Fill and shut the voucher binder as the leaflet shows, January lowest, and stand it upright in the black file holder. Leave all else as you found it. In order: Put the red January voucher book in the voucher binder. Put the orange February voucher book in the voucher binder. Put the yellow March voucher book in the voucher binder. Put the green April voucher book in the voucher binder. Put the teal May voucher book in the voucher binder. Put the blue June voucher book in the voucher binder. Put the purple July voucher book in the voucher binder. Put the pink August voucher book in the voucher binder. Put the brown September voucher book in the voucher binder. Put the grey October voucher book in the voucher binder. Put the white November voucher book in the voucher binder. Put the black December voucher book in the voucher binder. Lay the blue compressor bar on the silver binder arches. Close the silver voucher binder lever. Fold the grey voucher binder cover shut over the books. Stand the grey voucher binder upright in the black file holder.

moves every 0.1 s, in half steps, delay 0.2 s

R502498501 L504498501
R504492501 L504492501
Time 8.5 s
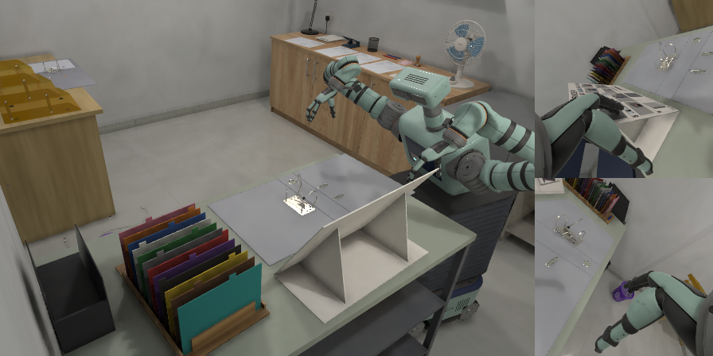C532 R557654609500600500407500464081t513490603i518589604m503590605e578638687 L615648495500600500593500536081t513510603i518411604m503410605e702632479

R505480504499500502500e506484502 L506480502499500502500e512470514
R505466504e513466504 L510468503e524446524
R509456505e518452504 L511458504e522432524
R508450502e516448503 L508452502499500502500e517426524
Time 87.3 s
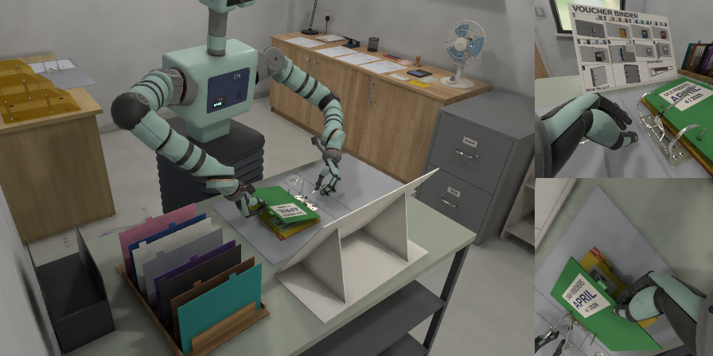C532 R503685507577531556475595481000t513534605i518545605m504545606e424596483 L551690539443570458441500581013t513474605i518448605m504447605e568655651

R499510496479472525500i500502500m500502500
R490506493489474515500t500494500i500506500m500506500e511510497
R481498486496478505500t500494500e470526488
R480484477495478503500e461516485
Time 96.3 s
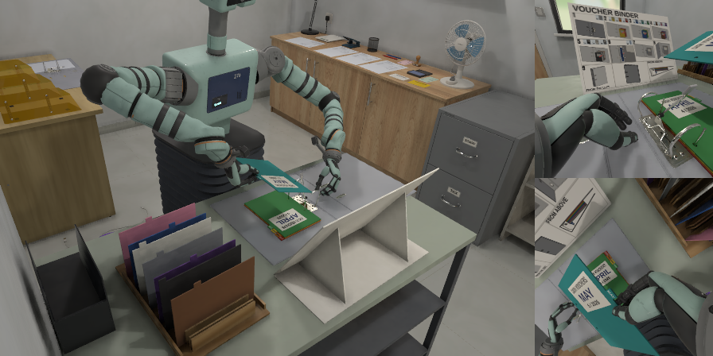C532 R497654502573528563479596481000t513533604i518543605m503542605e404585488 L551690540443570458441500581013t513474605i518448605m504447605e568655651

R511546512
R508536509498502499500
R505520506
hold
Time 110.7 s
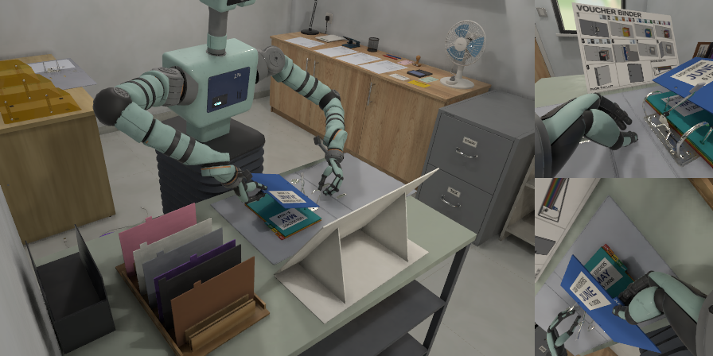C532 R503670506579520558484598488000t513534604i518544604m504544605e410596484 L554691541443571458440500580013t513474605i518448605m504447605e569653652

R513530512504498495500
R509528511i499491496
R500520506
R499510502
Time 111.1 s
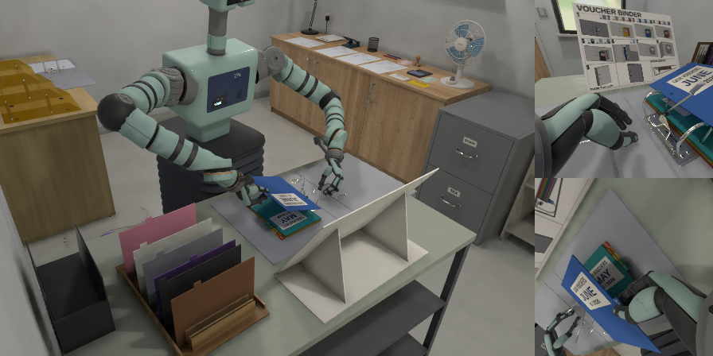C532 R505674508578518560486598489000t513534604i518544604m504544604e413599483 L554691541443571458440500580013t513474605i518448605m504447605e569653652

R501502498
R498500499
R497504503
R497510503497500501500
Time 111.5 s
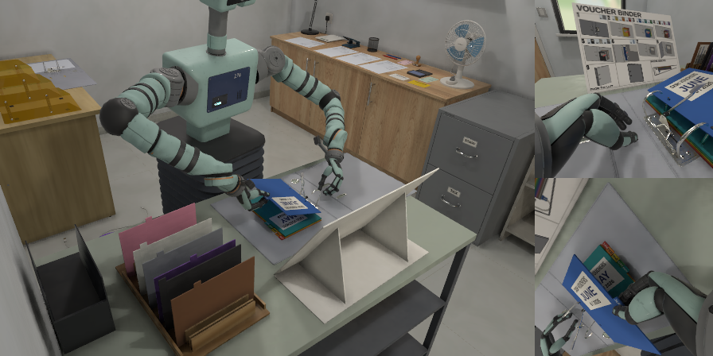C532 R505677508578518559486598489000t513534604i517544604m504544604e414602482 L554691541443571458440500580013t513474605i518448605m504447605e569653652

R499514504497500503500
R501516503496500505500
R501516503496500505500
R501508503
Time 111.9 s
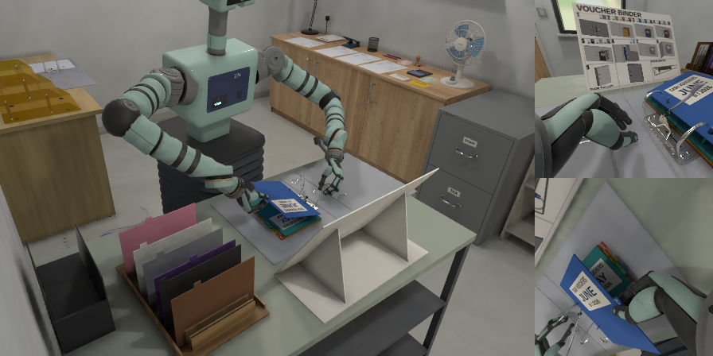C532 R505680508578521559484598487000t513534604i517544604m504544604e416602482 L554691541443571458440500580013t513474605i518448605m504447605e569653652

hold
hold
hold
R499504504492500512500t501509497i500495498m500497499e537466501
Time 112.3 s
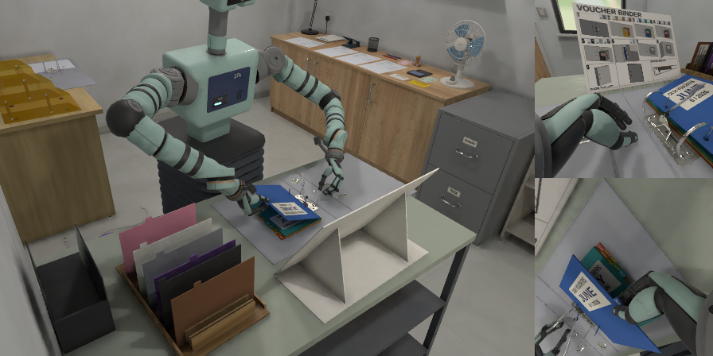C532 R505682508578522559483598486000t513534604i517544604m504544604e417603482 L554691541443571458440500580013t513474605i518448605m504447605e569653652

R497510501482500524500t499500500i500499500m500499500
R500512500478498529500t500499500i500501500m500501500
R500514500476492530500t500499500i500502500m500502500
R501512498477482526500t500498500i500503500
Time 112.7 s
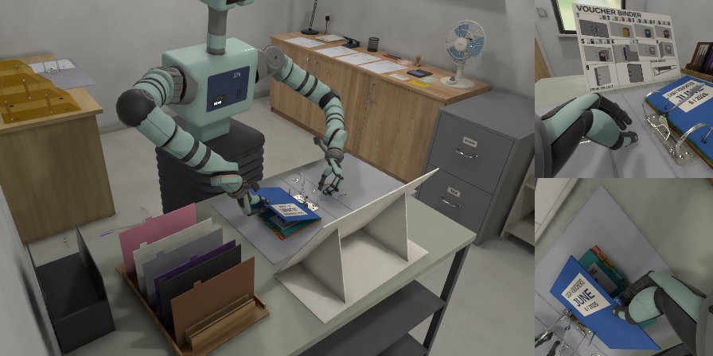C532 R505684508574535557472594478000t513533604i517544605m504544605e425596483 L554691541443571458440500580013t513474605i518448605m504447605e569653652

R501508498481476521500t500497500i500503500m500503500
R492504493490476512500t500495500i500505500m500506500
R481498486497480503500i500505500e472520489
R477488480495480503500i501504500e468516490
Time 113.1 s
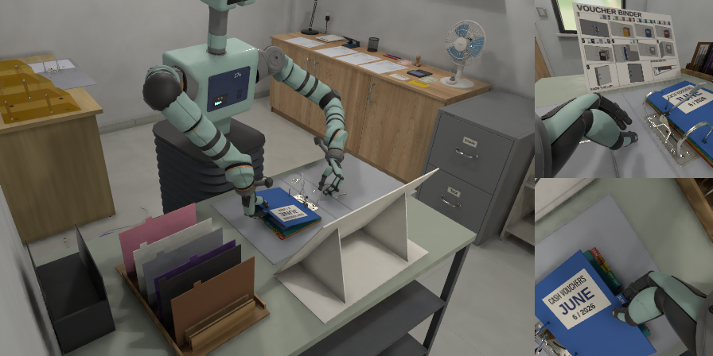C532 R504688507557556561462583459006t513529604i517548605m504548605e439587486 L554691541443571458440500580013t513474605i518448605m504447605e569653652

R479476479490476505500e471506493
R488456479484474510500m499501500e479484502
R494440479477472512500
R497434478475470513500
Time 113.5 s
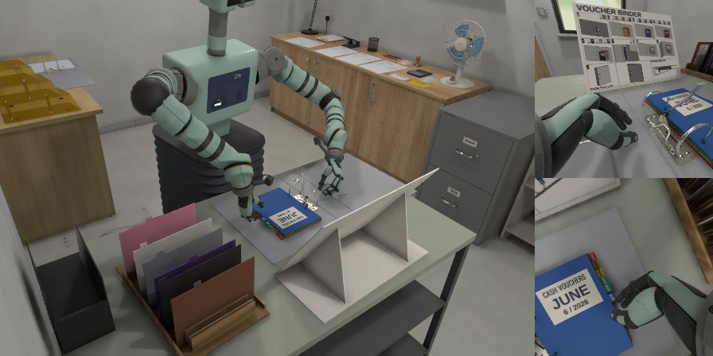C532 R500685503545561565466579449013t513527604i518552605m504552605e433589485 L554691541443571458440500580013t513474605i518448605m504447605e569654652

R497434476475470513500e502464513
R495434471473470512500e496470511
R489436463474470510500t500499500e490470512
R480436450474470509500e478474510
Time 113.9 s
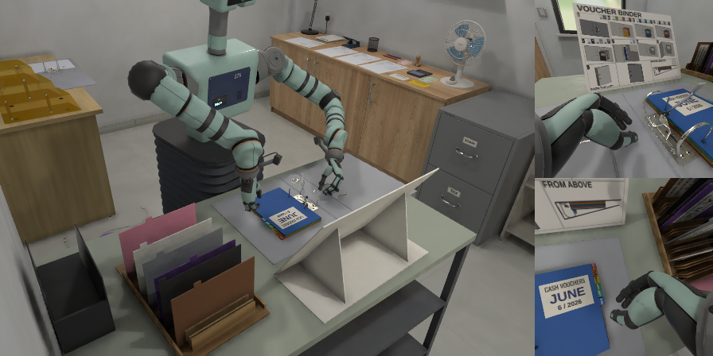C532 R498671497525576560473565429013t513527604i518552605m503552605e432580487 L554691541443571458440500580013t513474605i518448605m504447605e569653652

R472440436475470507500
R466444428478472503500
R463448425480474502500
R464448423480474502500
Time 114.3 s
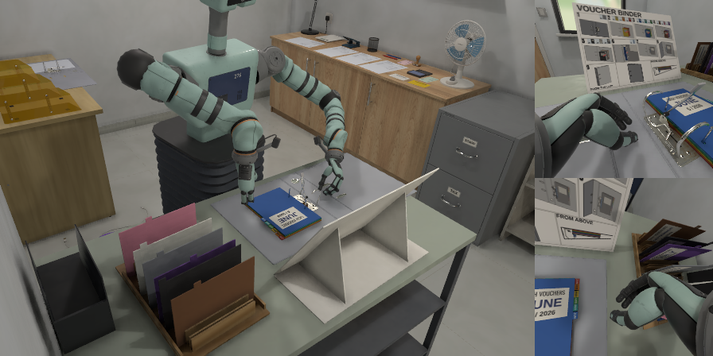C532 R493658484508588548489548413014t513526604i518552605m503552605e426575489 L554691541443571458440500580013t513474605i518448605m504447605e569653652

R464450423480472502500
R462454423479472500500
R460460422480472498500
R460474420478468497500
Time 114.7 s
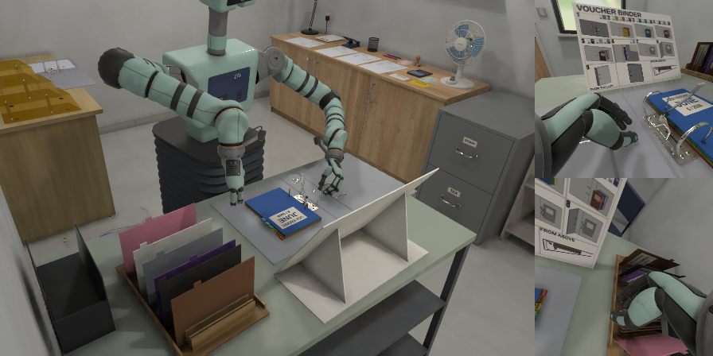C532 R484646463498594533510533406014t513526604i518552605m503552605e412575490 L554691541443571458440500580013t513474605i518448605m504447605e569653652

R461490418478466495500
R460500420479466493500
R462506423480464491500
R462508423482464490500e477520501
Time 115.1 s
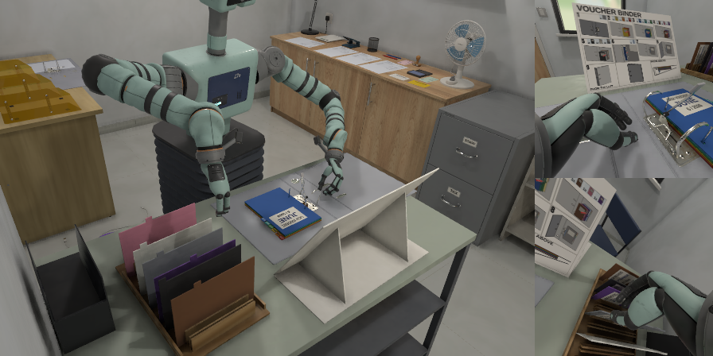C532 R476644446495598519532520407014t513526604i518552605m503552605e405579490 L554691541443571458440500580013t513474605i518448605m504447605e569653652

R461512425482466492500
R468522437482470492500
R476532450485476493500
R486538472493486496500
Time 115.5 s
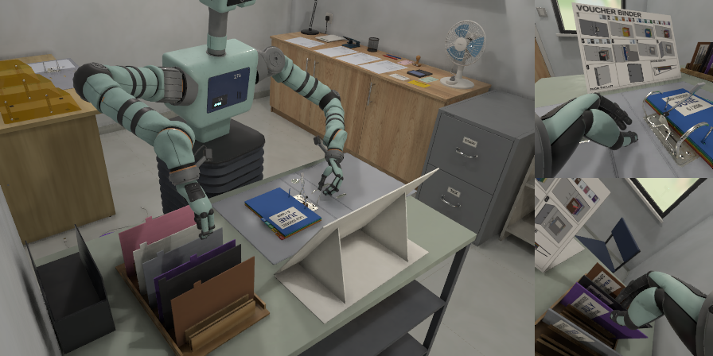C532 R468647429497600505556505417014t513526604i518552605m503553605e399584491 L554691541443571458440500580013t513474605i518448605m504447605e569654652

R495538494
R501522503
R503506505
R501498504
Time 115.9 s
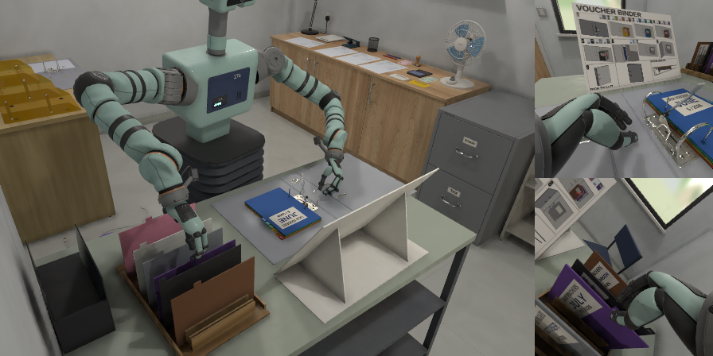C532 R465655423499600500564500423014t513526604i518552605m503552605e399588489 L554691541443571458440500580013t513474605i518448605m504447605e569654652

hold
hold
R501510503t500504500i500497500m500495500
R501522503
R501520503i500497500m500495500
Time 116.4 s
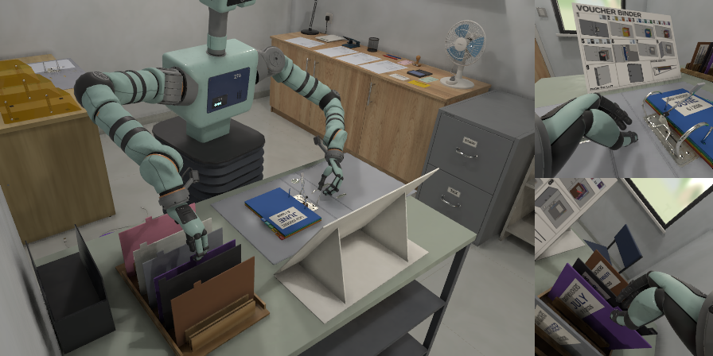C532 R465656423500600500563500423014t513526604i518552605m503552605e399588489 L554691541443571458440500580013t513474605i518448605m504447605e569654652

R499512502t500503500i500496500m500495500
Rt500503500m500495500
R499504504i500496501m500496501
Rt500503500i500496500
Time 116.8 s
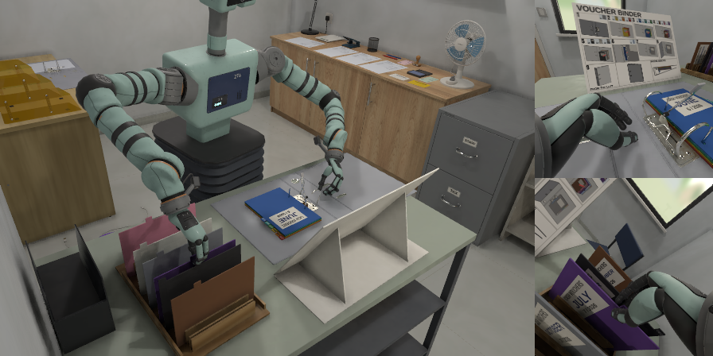C532 R466660423500600499563500423004t513530604i518548605m503545605e400590488 L554691541443571458440500580013t513474605i518448605m504447605e569654652

Rt500499500i500495500m501500500
Rt500504499i500497499m501499499
Rt501511496i499494497m501496497
R499496504t502518493i499491495m500494497
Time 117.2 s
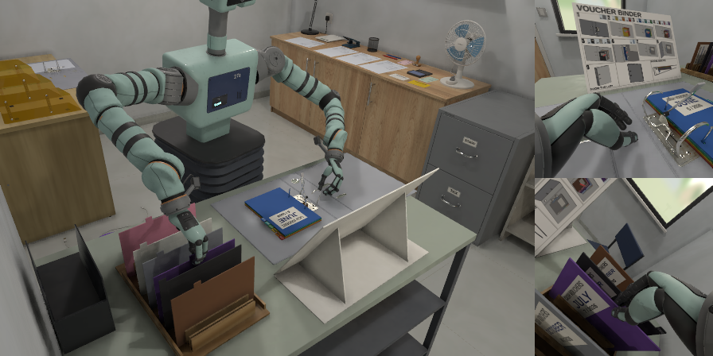C532 R466660423500600500563500423001t513531605i518544605m503543606e400590488 L554691541443571458440500580013t513474605i518448605m504447605e569654652

R499492504t502518493i499491495m500494497
R499470502m500493497
R499442502i499491496
R499414504
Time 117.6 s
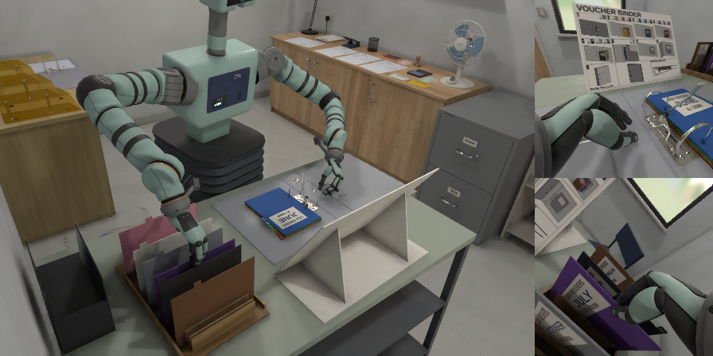C532 R466661423500600500563500423000t513533604i518543604m503543605e400590488 L554691541443571458440500580013t513474605i518448605m504447605e569654652

R501396504e492474512
R501390504e499472510
R501390504e501476509
R499390504e506478506
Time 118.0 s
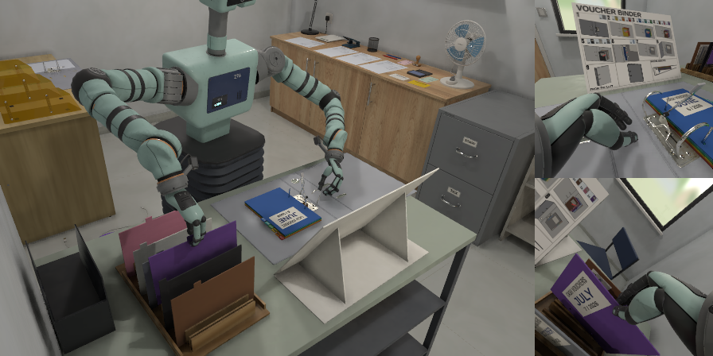C532 R465644423500600500563500423000t513533604i517544605m503543605e397586491 L554691541443571458440500580013t513474605i518448605m504447605e569653652

R498392506500502500500e511476504
R497406522506508502500e511474506
R495426542513514506500
R492462565520522510500
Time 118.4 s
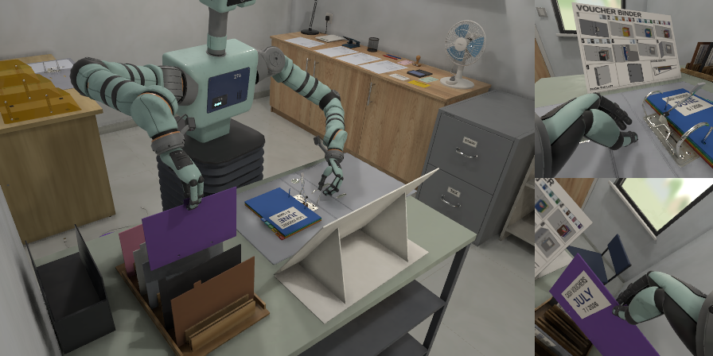C532 R465618424500600501562500422000t513533604i517544605m503543605e397579493 L554691541443571458440500580013t513474605i518448605m504447605e569653652

R490494583525530512500
R488510589527532513500
R488512589527532515500
R490514589529532514500
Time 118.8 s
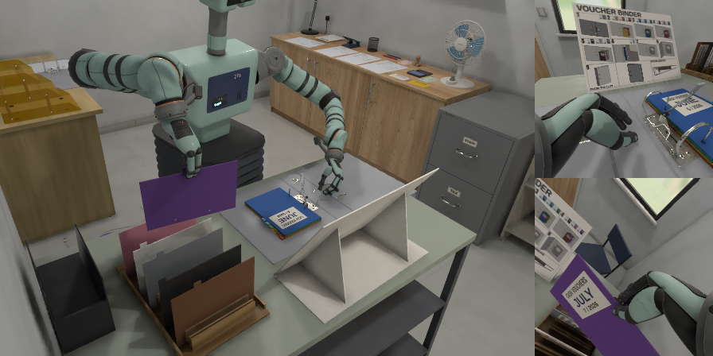C532 R463611437495599514549515414000t513533604i517544605m503542605e395577495 L554691541443571458440500580013t513474605i518448605m504447605e569654652

R495516587530532512500
R508520574529534507500
R520524563530534503500
R531528554529534501500
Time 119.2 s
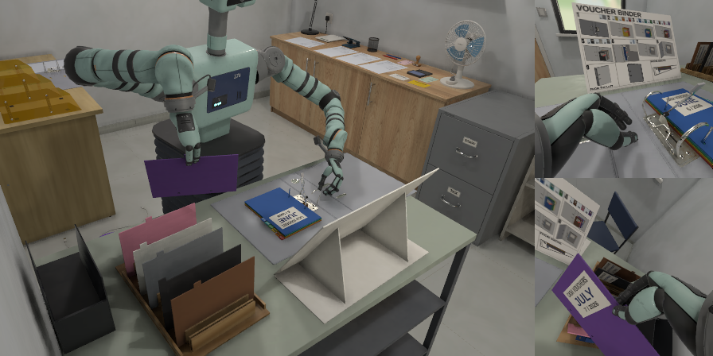C532 R461615456492593535525536410000t513533604i517544605m503542605e393576497 L554691541443571458440500580013t513474605i518448605m504447605e569653652

R537530549528536498500e529484495
R537530548527536496500
R537530549527536496500
R535530549527534496500
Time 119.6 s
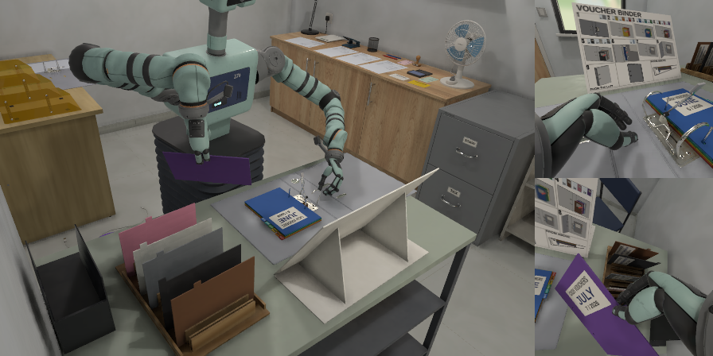C532 R469622470506582557499557418000t513533604i517544605m503542605e398573496 L554691541443571458440500580013t513474605i518448605m504447605e569653652

R537530548527534494500
R537532548527536494500e514514488
R535534547527536494500
R535540547526534490500
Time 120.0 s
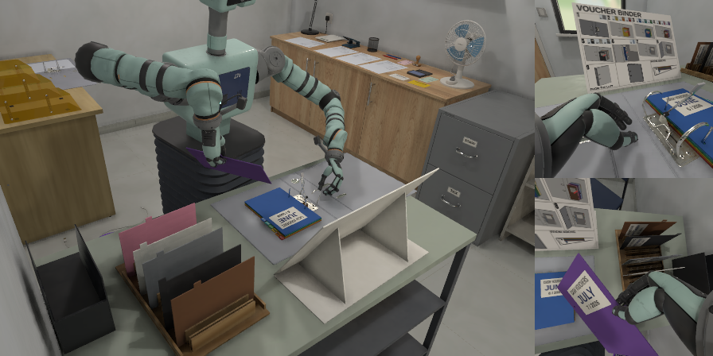C532 R477628480523571567482571431000t513533604i517544605m503542605e401573495 L554691541443571458440500580013t513474605i518448605m504447605e569653652

R535548547526532485500
R536554545525532481500
R537558543524532478500
R535560543522532478500
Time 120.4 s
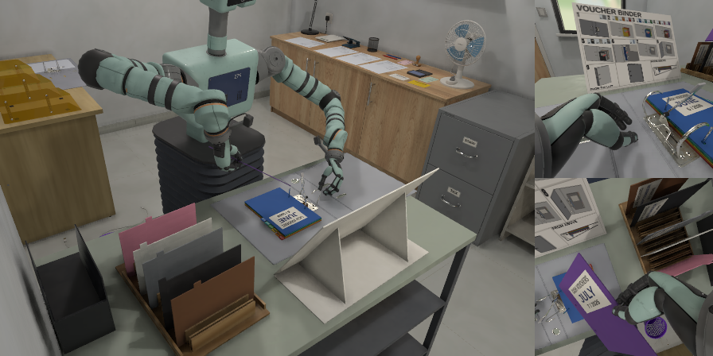C532 R486637490545554571472584453000t513533604i517544605m503542605e403577492 L554691541443571458440500580013t513474605i518448605m504447605e569654652

R535562543521532479500
R533564542521528481500t500516493m501493496
R532564539518524483500
R526560529511518487500
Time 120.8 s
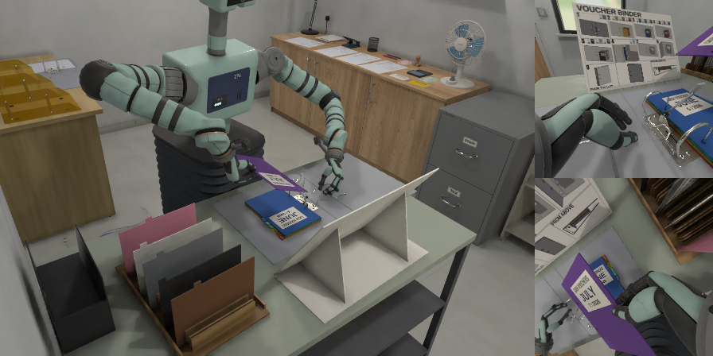C532 R497652500570531564478595478000t513533604i517544605m503542605e405584488 L554691541443571458440500580013t513474605i518448605m504447605e569654652

R517556520504508493500
R511550512
R508538509501502498500
R504520508
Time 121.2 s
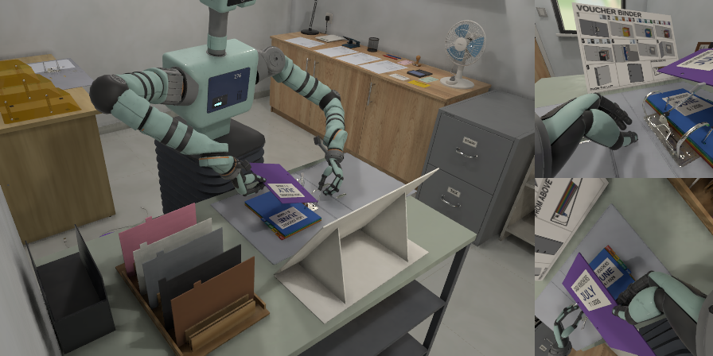C532 R502664506578521559483598487000t513533604i517544605m505542605e410590485 L554691541443571458440500580013t513474605i518448605m504447605e569654652

R501506504
R499500502
hold
hold
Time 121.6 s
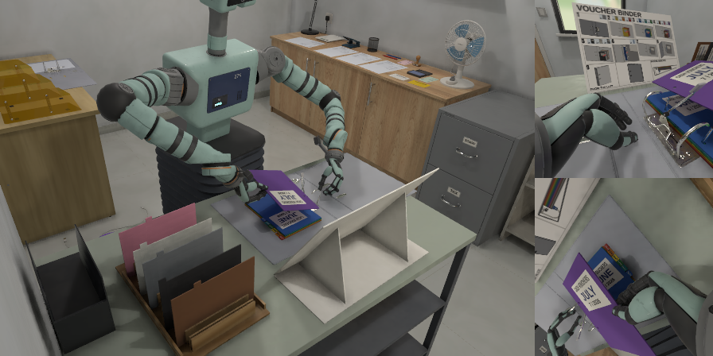C532 R503670507579521558483598488000t513533604i517544605m505542605e413593484 L554691541443571458440500580013t513474605i518448605m504447605e569654652

R501502503495498496500
R503506505492496493500
R503506505494494494500
R503504505495496496500
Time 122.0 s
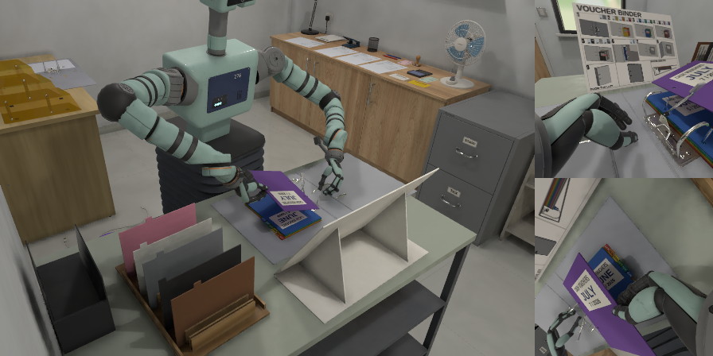C532 R504670507579521558485598486000t513533604i517544605m505542605e413593484 L554691541443571458440500580013t513474605i518448605m504447605e569654652

R501502503495498496500
hold
hold
hold
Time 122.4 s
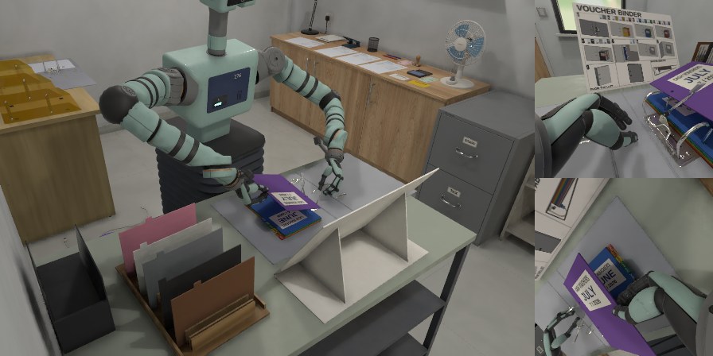C532 R504672507578520560489598481000t513533604i517544605m505542605e414595484 L554691541443571458440500580013t513474605i518448605m504447605e569654652

hold
Ri499491496
hold
hold
R502504507
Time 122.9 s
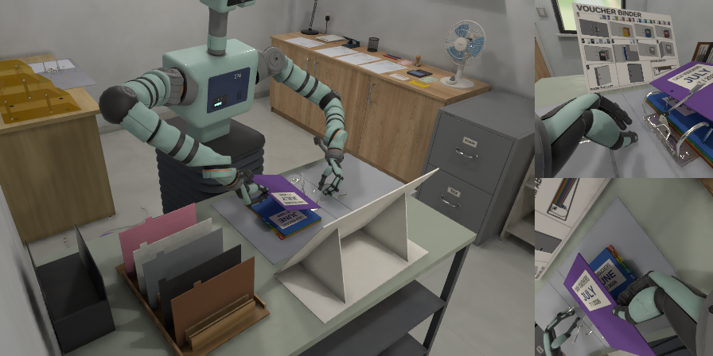C532 R504672507578520560489598481000t513533604i517544605m505542605e414595483 L554691541443571458440500580013t513474605i518448605m504447605e569654652

R503512509
R500512506501500498500
R499510504
R500506500
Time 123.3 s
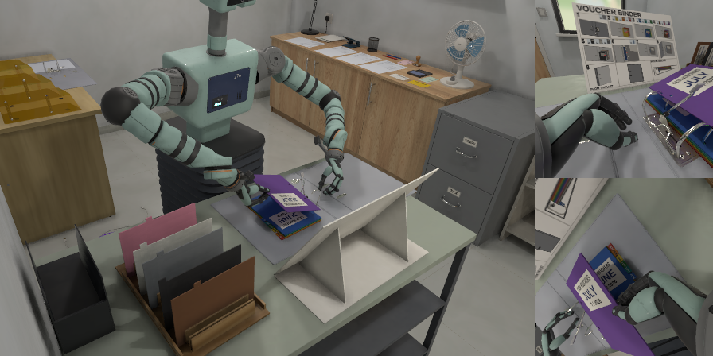C532 R505674508578520560489598481000t513533604i517544605m505542605e416595483 L554691541443571458440500580013t513474605i518448605m504447605e569654652

R501502498
R499502502
R496502505
R497502503
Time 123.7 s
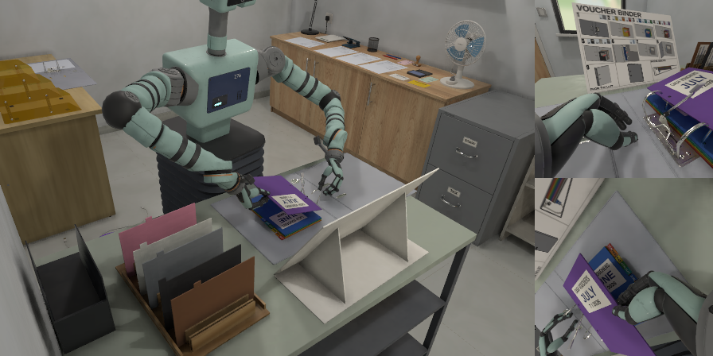C532 R505676508578520560490598481000t513533604i517544605m505542605e416598483 L554691541443571458440500580013t513474605i518448605m504447605e569654652

R500500500
R500500500
R497504503
R499516504497500503500
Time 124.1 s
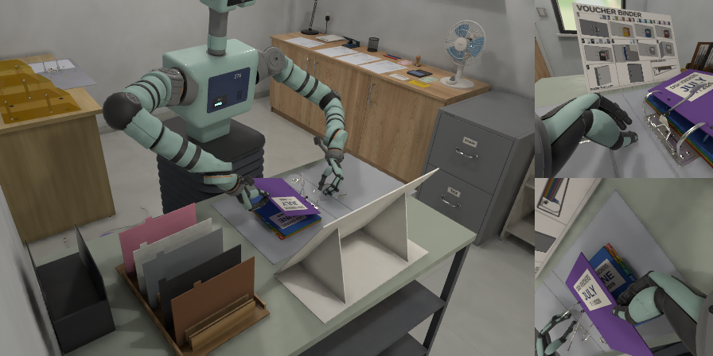C532 R505677508578520560490598481000t513533604i517544605m505542605e416598483 L554691541443571458440500580013t513474605i518448605m504447605e569654652

R501524503494500506500
R501514503
R501502503497500503500
hold
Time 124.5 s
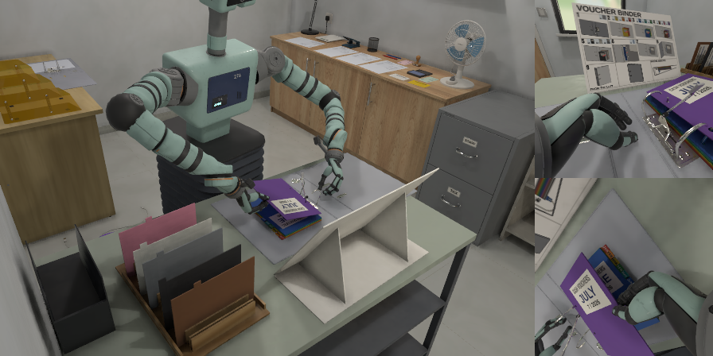C532 R505681508577523559488597479000t513533604i517544605m505542605e419598482 L554691541443571458440500580013t513474605i518448605m504447605e569654652

R501498504500500500500
hold
hold
R499504504494500511500t499512495i500492497m500495497
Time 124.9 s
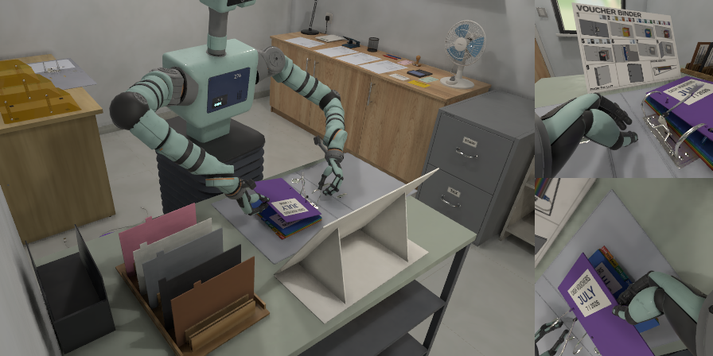C532 R505682508577524559486597478000t513534604i517544605m505542605e420598482 L554691541443571458440500580013t513474605i518448605m504447605e569654652

R499510504486500523500t500504499i500497499m500498499
R501512503484500531500t500499500i500501500m500501500
R500512500483498532500t500499500i500501500m500501500e581452522
R501510498487488527500t500498500i500502500m500501500e551484512
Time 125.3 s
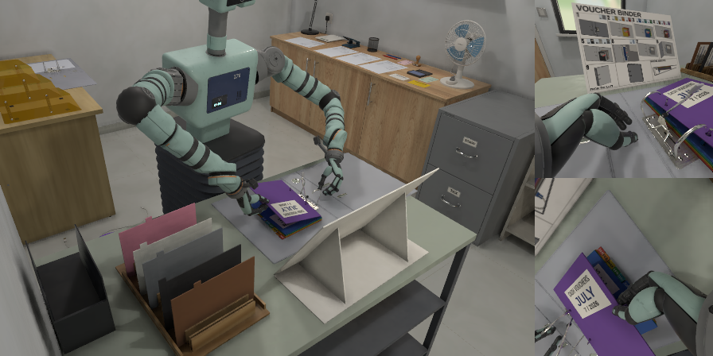C532 R505683508575533558479594474000t513533604i517544605m505543605e428592483 L554691541443571458440500580013t513474605i518448605m504447605e569654652

R499508496491480522500t500498500i500503500m500502500e527506502
R490502491494478513500t500495500i500506500m500506499e500514494
R481500488496480505500t500494500m499509499e477522493
R478490484495480503500t500497500i501505500e471514491
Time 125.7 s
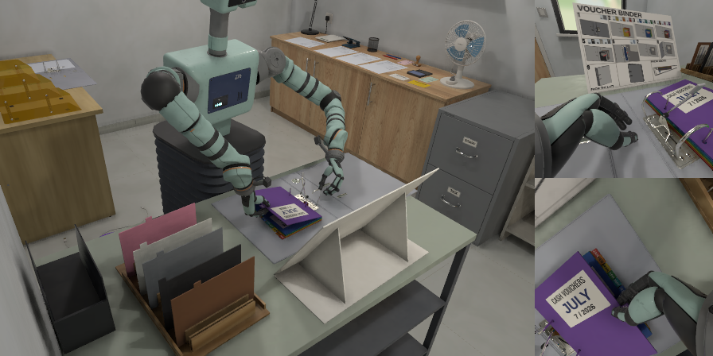C532 R505687508561552560463585463002t513531604i517546605m505545606e439587486 L554691541443571458440500580013t513474605i518448605m504447605e569654652

R478476483491478503500m499504500e468504494
R481460488485476508500m499500500e473490500
R484444491477474512500e487468508
R486438491472472514500t500499500
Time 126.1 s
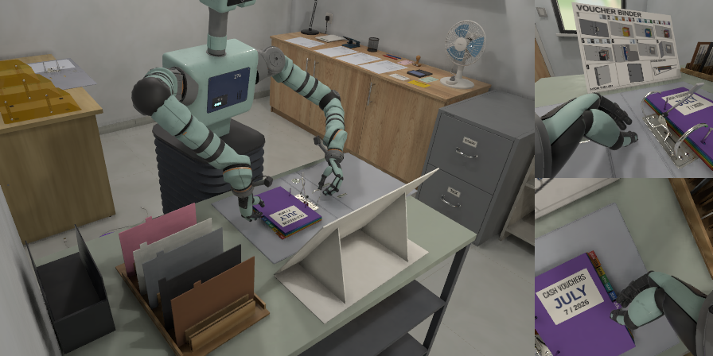C532 R500685504549557566467582453014t513526604i517552605m504554605e433589485 L554691541443571458440500580013t513474605i518448605m504447605e569654652

R486438491472470514500
R484438491475470513500
R477438486475472511500e482474511
R461438477474470509500e457478509
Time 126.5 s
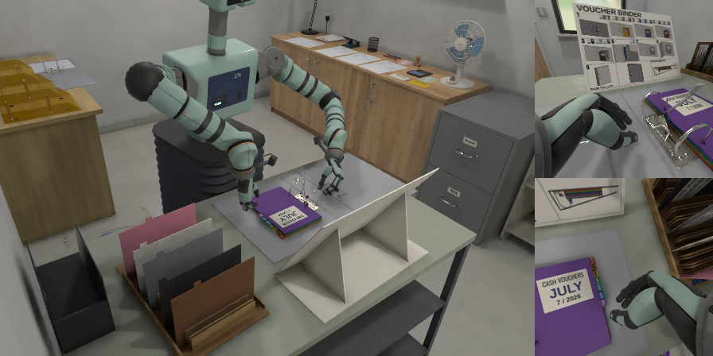C532 R496673501529573562472568432014t513526604i518553605m503553605e431580487 L554691541443571458440500580013t513474605i518448605m504447605e569653652

R448438467475468507500e440480510
R437440459477470505500e422498507
R430444455478472503500e409510509
R429448454479472502500
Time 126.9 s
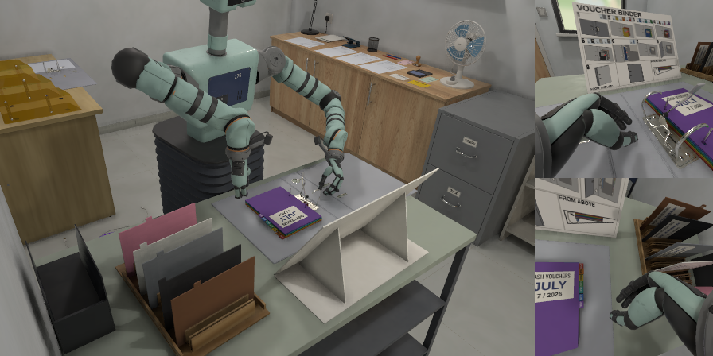C532 R488660495511586550486551415014t513526604i518553605m503553605e421574490 L554691541443571458440500580013t513474605i518448605m504447605e569654652

R430450455480472502500
R429452454479470502500
R427458454479468500500
R426474455480468498500
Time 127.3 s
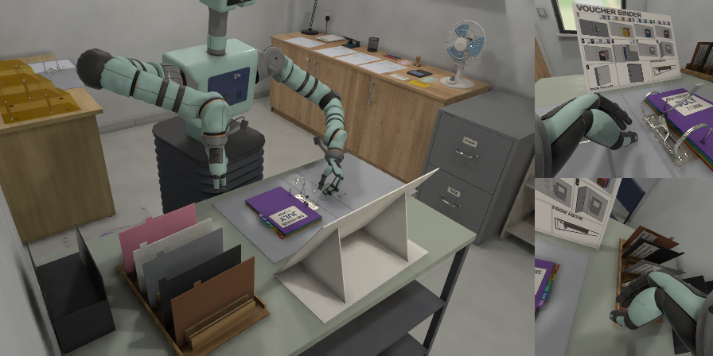C532 R472649484500593537505537407014t513526604i518553605m503553605e399577493 L554691541443571458440500580013t513474605i518448605m504447605e569653652

R430488457480466496500
R433500460480464496500
R433506460479466493500
R435508460482466492500e437560553
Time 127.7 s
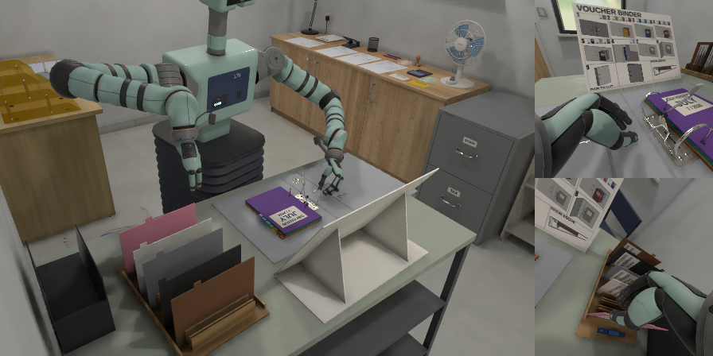C532 R456643473496598521529522407014t513526604i518553605m503553605e378587502 L554691541443571458440500580013t513474605i518448605m504447605e569653652

R437512461482466492500
R448524467483468493500e463538545
R457534476489476496500e477508533
R475536486492488499500e491490514
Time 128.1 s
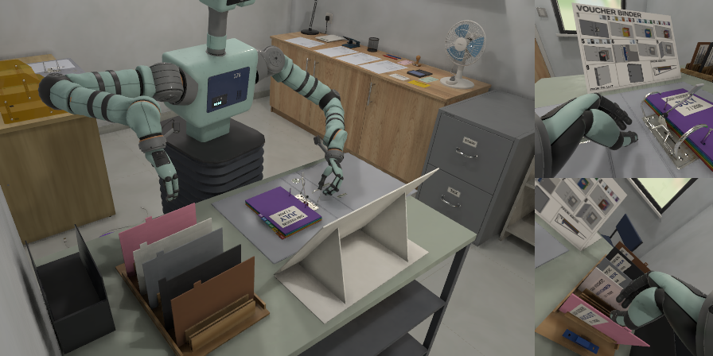C532 R442646463498600506554506416014t513526604i518553605m503553605e364600514 L554691541443571458440500580013t513474605i518448605m504447605e569653652

R492534498e502482501
R501522504500498500500e506484494
R501506504e506490494
hold
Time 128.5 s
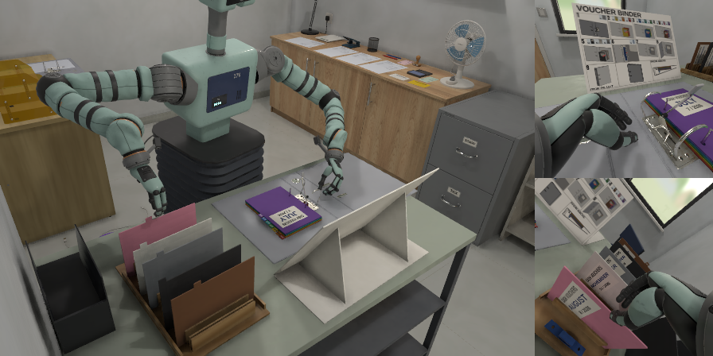C532 R436655459500600500563500422014t513526604i518553605m503553605e361599518 L554691541443571458440500580013t513474605i518448605m504447605e569653652

hold
R499496502
hold
hold
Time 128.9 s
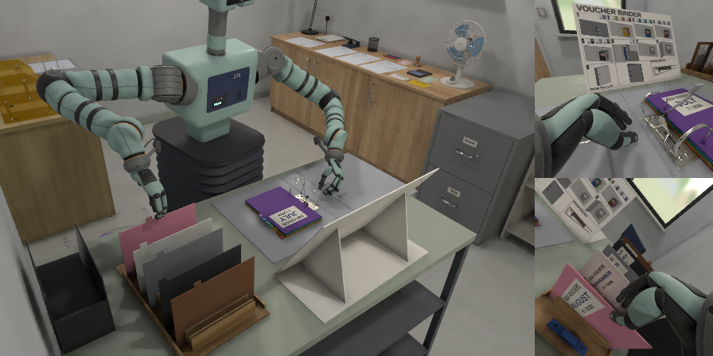C532 R436656459500600500564500423014t513526604i518553605m503553605e361598518 L554691541443571458440500580013t513474605i518448605m504447605e569653652

R501510503t500504500i500496500m500496500
R499522502
R499520502500502500500m500496500e507486492
R499510502t500503500i500496500m500496500e506484494
R499504502t499503500i500496500m500496500
